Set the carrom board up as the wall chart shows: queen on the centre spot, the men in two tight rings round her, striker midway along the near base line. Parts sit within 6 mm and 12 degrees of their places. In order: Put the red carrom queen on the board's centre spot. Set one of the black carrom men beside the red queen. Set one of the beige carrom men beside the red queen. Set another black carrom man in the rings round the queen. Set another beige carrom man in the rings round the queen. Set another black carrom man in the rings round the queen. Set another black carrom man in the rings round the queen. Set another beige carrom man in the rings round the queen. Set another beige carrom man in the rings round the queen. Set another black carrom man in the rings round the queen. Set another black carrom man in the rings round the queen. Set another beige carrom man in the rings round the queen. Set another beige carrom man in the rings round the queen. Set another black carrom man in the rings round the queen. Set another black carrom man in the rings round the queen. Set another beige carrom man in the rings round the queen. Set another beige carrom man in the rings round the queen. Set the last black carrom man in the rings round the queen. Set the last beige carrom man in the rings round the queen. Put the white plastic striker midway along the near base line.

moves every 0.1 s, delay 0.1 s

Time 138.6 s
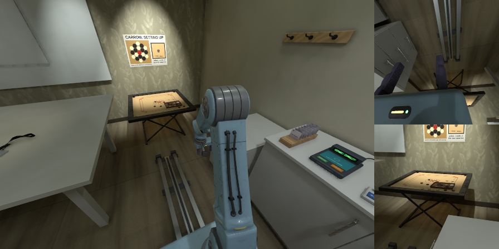C535 R514645384500600500407500464072e520538324

hold
B501500500
B505500499
B509500499
B514500498
B519500498
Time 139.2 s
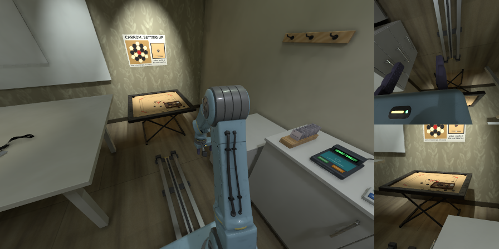C535 R514645384500600500407500464072e520538325

B524500497
B528500496
B532500495
B536500495
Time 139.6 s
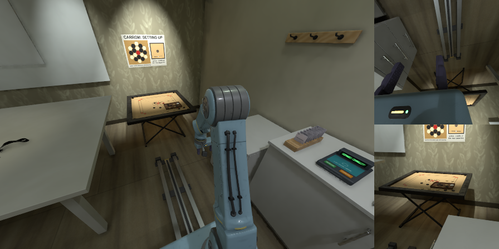C535 R514645384500600500407500464072e519538326

B541501495
B545501495
B548501494
B552501493
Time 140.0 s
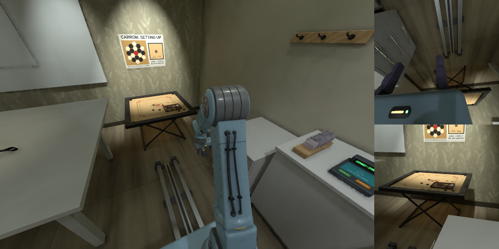C535 R514645384500600501407500464072e519538327

B554501492
B557502492
B560503492
B563503492
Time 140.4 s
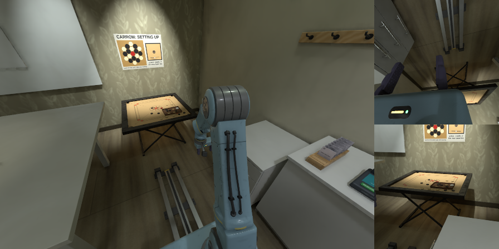C535 R514645384500600501407500464072e519538328

B565503492
B567504491
B569505491
B570505491
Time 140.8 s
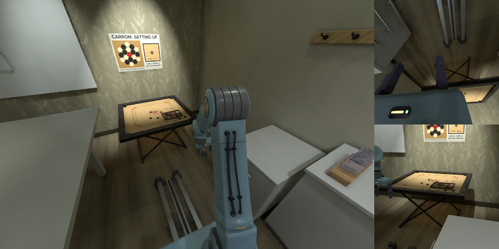C535 R515645383500600500407500464072e519538328

B572506490
B573507490
B572507490
B573507490
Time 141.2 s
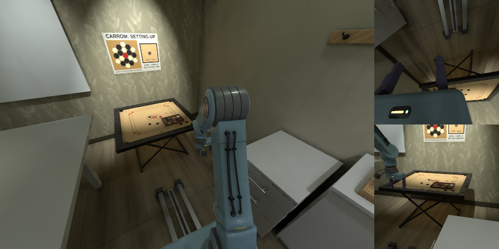C535 R514645384500600501407500464072e518538328

B572508491
B572509491
B571508490
B570509490
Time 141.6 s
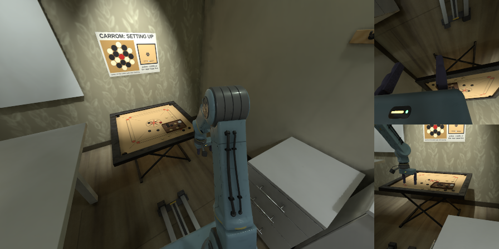C535 R514645384500600500407500464072e519538328

B569510491
B567510491
B565510491
B562510492
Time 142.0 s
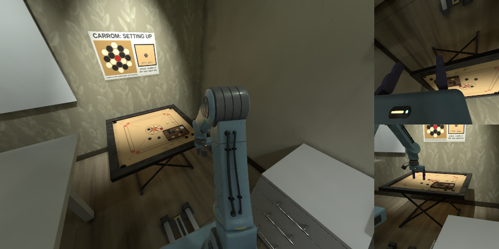C535 R515645384500600500407500464072e518538327

B561510492
B557510492
B555510492
B552509493
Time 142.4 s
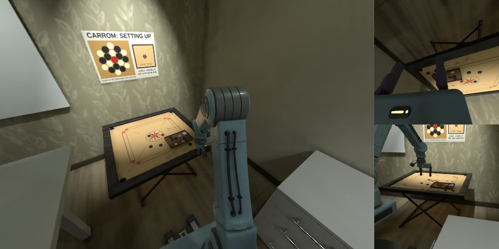C535 R514645384500600500407500464072e519538327

B548509494
B544509494
B541508494
B537508495
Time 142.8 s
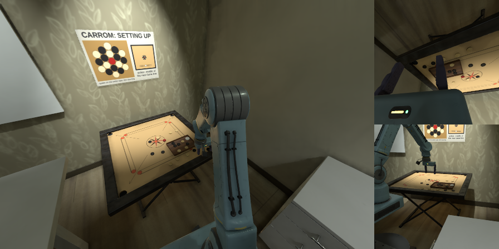C535 R514645384500600500407500464072e519538326

B533507495
B529506496
B525506497
B521505497
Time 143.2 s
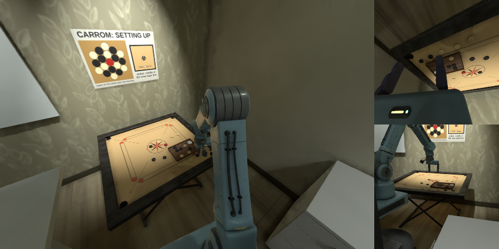C535 R514645384500600500407500464072e519538325

B516503497
B512502498
B507502499
hold
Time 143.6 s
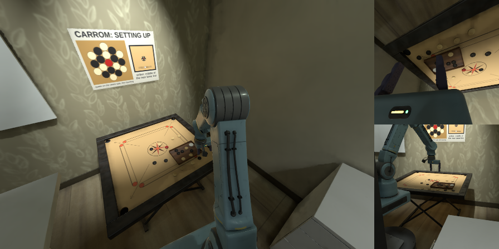C535 R514645384500600500407500464072e520538324

hold
hold
hold
hold
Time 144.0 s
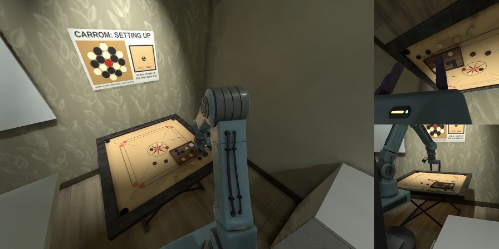C535 R514645384500600500407500464072e520538324

R500500501
R502501503501499499500
R503503505502498498500
R504504508503496497500
R506505511504495497500
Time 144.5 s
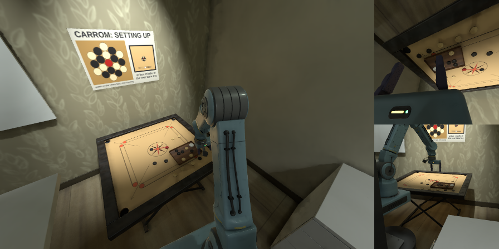C535 R516646386502600503408504461072e519538326

R508506514506494496500e492504505
R509507516507493495500e489505506
R509507519507491494500e489506507
R511507522508489492500e489507508
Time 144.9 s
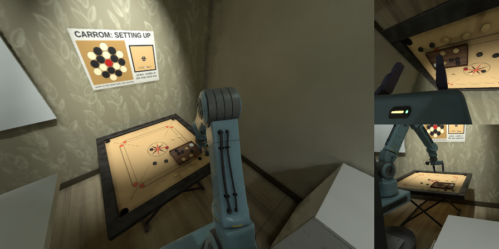C535 R519649393509599513413514452072e516540328

R510506524509488491500e487508508
R510505526510487491500e485508508
R509504528511485490500e483509509
R508502529511483489500e481510509
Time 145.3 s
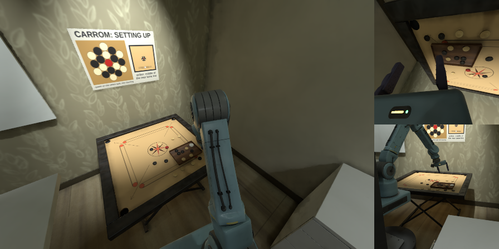C535 R524651404518594529428533439072e510544332

R506500530512482488500
R503498532512480487500
R500495532512478485500
R496492532512477485500
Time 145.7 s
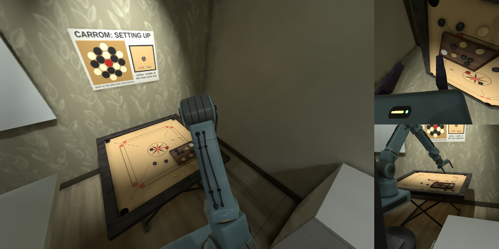C535 R525650417523583551457556429072e501549336

R491489531512475484500
R487487530512474483500
R481485528511473483500
R476483525511472483500
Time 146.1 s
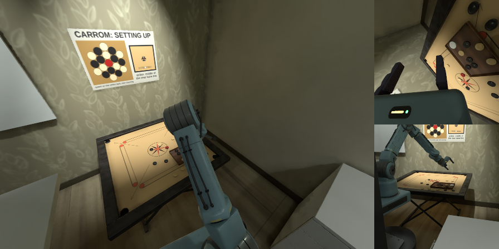C535 R520645430518568571500573431072e489556337

R471482522510471482500e469517497
R465482518510470481500e467518495
R462482513509470482500e469518493
R459482509508470482500e470517491
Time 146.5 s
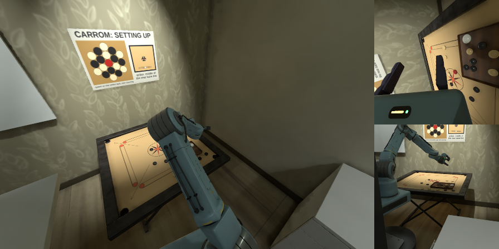C535 R505637438499554584547574453072e476563335

R456483504508470482500e471517490
R454484499507470482500e471517488
R453486494506471482500e472516487
R453487490506472482500e474515485
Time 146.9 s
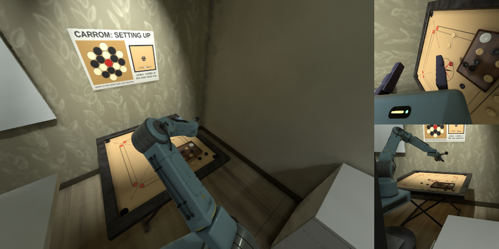C535 R485630438475549584580559489072e463570330

R456489486505473482500e476515485
R457491483504473483500e478515484
R459493480504475484500e479514484
R463494479503477485500e481513484
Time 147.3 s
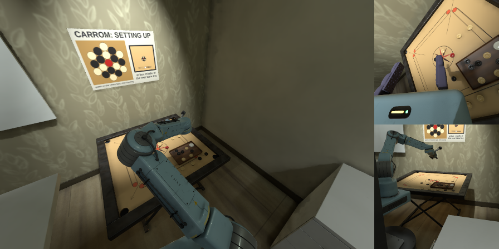C535 R467626430457552573589536527072e453576323

R466495478502478485500e483512484
R471497478502480486500e485511485
R474497478502482487500e486510485
R477497479502483488500e488509486
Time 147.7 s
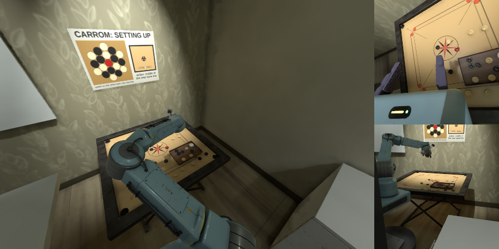C535 R453624420448561561582515555072e446581316

R480498480501485490500e490508488
R484499482500488491500e491507489
R487499485500490493500e493506491
R490499488501492494500e495505493
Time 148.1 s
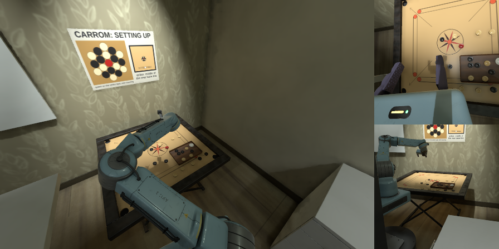C535 R446624412446567551571504570072e442585311

R493499492501494496500e496504495
R495499494500496497500
hold
hold
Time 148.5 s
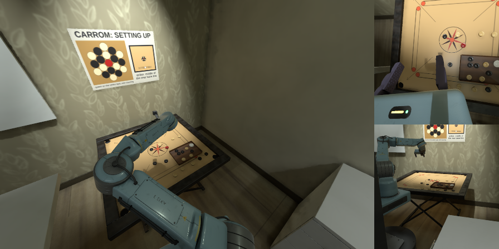C535 R444623410447570548567500574072e441586309

hold
R500502500
R500506500e500506500
R500513500e500513500
R500519500e500519500
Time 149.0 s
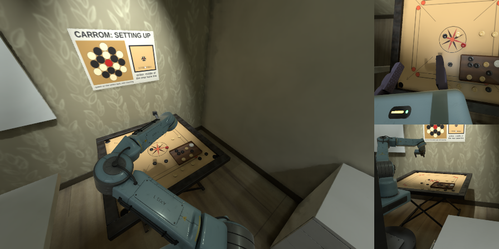C535 R444624410447570548567500574072e441587309

R500523500e500522500
R500526500e499524501
R500522500e500521501
R500520500e500520500
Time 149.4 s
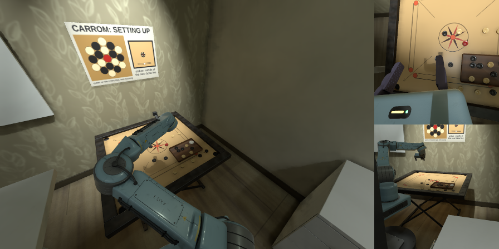C535 R444625410447570548567500574072e441588309

R500520500e500520500
R500521500e500520500
R501520500e500520500
R500519500e500520500
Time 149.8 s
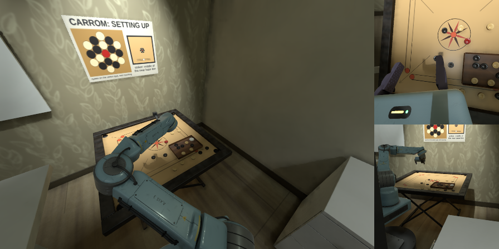C535 R444625410447570548567500574072e441588309

R500519500e500519500
R500519500e500519500
R500518500e500519500
R500519500e500520500
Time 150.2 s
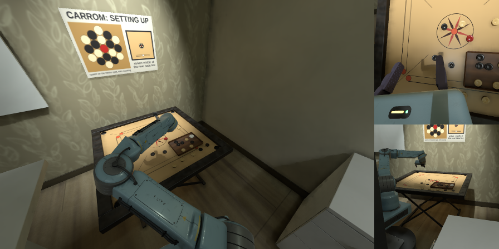C535 R444625410447570548567500574072e441588309

R500520500e500520500
R500519500e501519500
R500515500e502518500
R500508500
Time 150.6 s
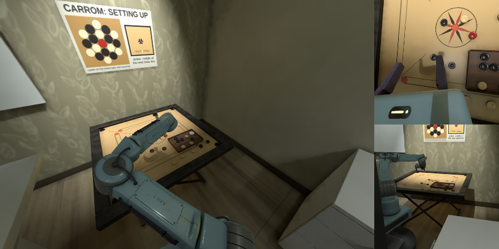C535 R444625410447570548567500574072e441587309

hold
hold
hold
hold
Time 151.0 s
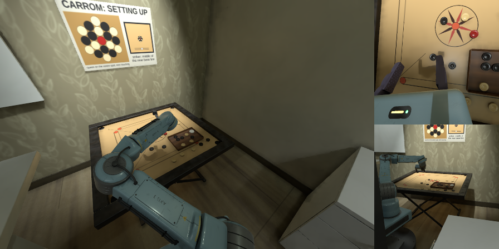C535 R444624410447570548567500574072e441586309

hold
R502505507500500500465
R504510516500501500500
R506517527500502499500
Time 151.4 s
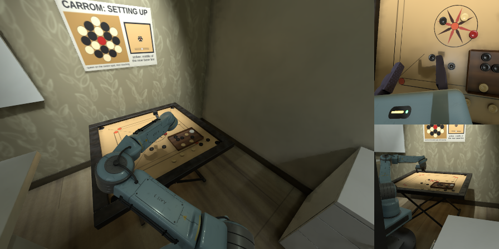C535 R445626413447570548568500574066e442587312

R508523536500502499500
R510527542499503500500
R511527542499503500500e513527538
R510527542500503499500
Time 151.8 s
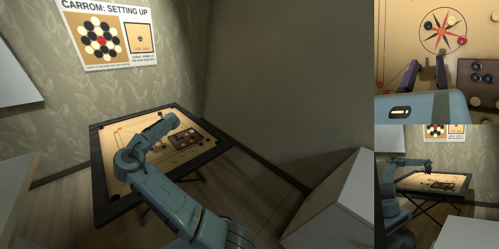C535 R449636430450571550570500571037e446596328

R510528542500503499500
R510529542500503500500
R510529540500503500500
R508526531500502499500
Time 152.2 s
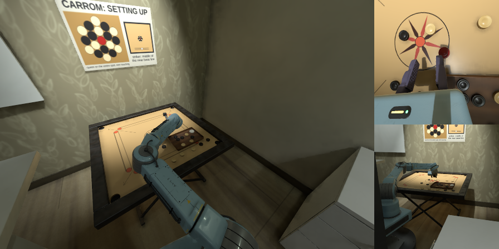C535 R453648448453571551574500568037e455607343

R505520520
R502510510
hold
hold
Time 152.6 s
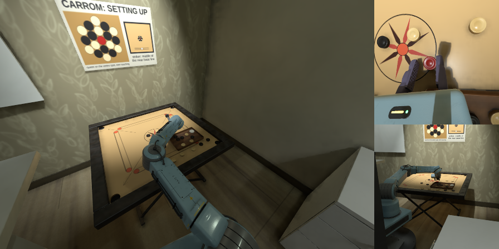C535 R454654453453572552574500567037e459612347

hold
R500504500
R501509499
R501511499499501500500
R500509500
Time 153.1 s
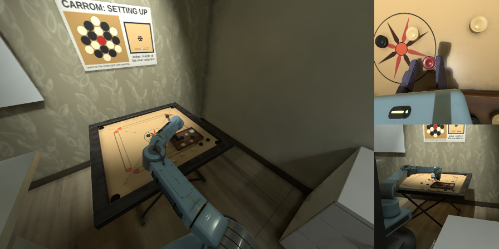C535 R455656453453572552574500567037e458613347

R499506500500500500500
R498503499
hold
hold
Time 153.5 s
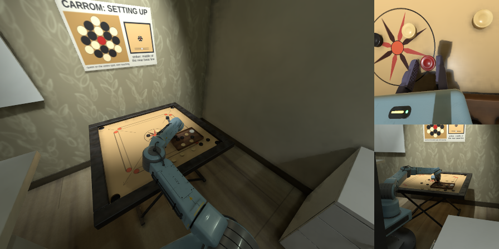C535 R454658453454572552574500567037e458614347

R500500500500500500490
hold
hold
R500500500500500500493
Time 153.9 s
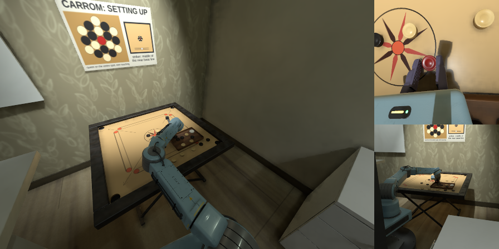C535 R454658453454572552574500567030e458614347

hold
hold
R500499500
R499494499
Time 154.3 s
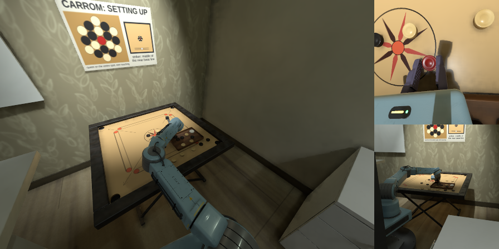C535 R454658453454572552574500567030e458614347

R495489499e498498498
R485487498
R474490496
R465493494
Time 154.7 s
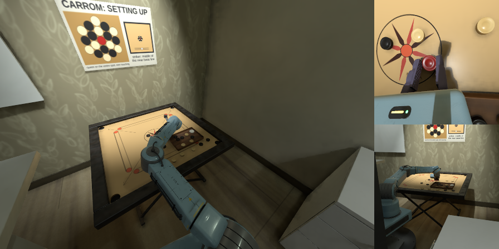C535 R448653452454572552574500567030e456613345

R461498494
R469502496
R481504497
R491503499
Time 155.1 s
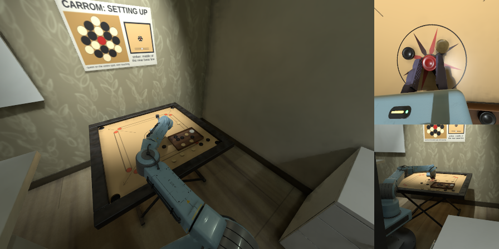C535 R435654450454572552574500567030e453614342

hold
R500500500
hold
hold
R501504500
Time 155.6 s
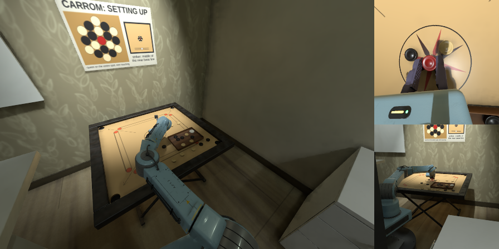C535 R434654450454572552574500567030e453615342

R501508500
R500510500
R500508500
R500506500
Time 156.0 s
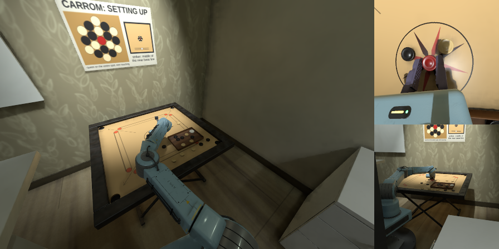C535 R434658450454572552574500567030e452616342

R500503500500500500514
R500501500500500500507
hold
hold
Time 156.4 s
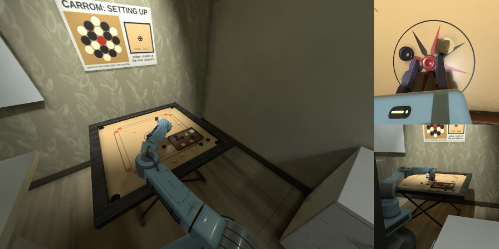C535 R434658450454572552574500567037e452617342

R500499500
R501494501
R500489501
R495488499e499498499
R487491497
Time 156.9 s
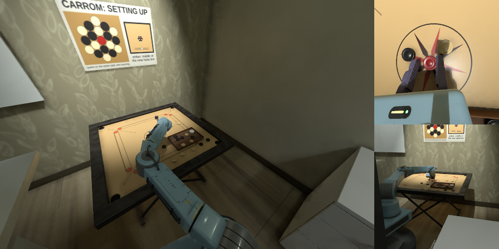C535 R434655450454572552574500567037e452615342

R478495495
R473497494
R477502495
R485503497
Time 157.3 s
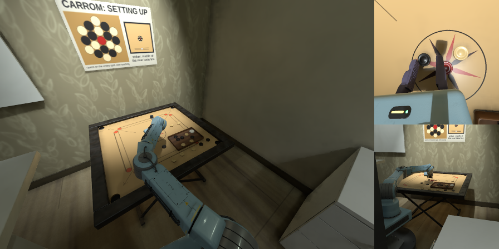C535 R424653448454572552574500567037e450616339

R492502498
hold
hold
hold
R501504500
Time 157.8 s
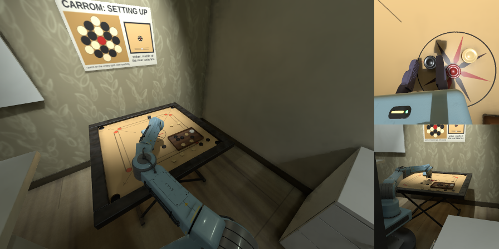C535 R422654447454572552574500567037e450617339

R501508501
R500510501
R500508500
R499506499
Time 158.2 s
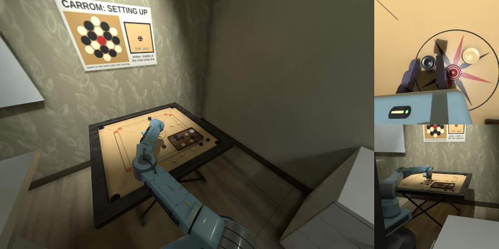C535 R422657447454572552574500567037e450618339

R498503498
hold
hold
R501500500500500500490
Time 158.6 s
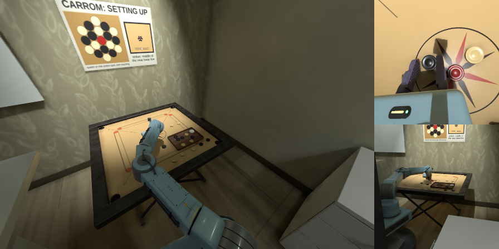C535 R422658447454572552574500567037e449619339

hold
R500500500
hold
R500501500500500500494
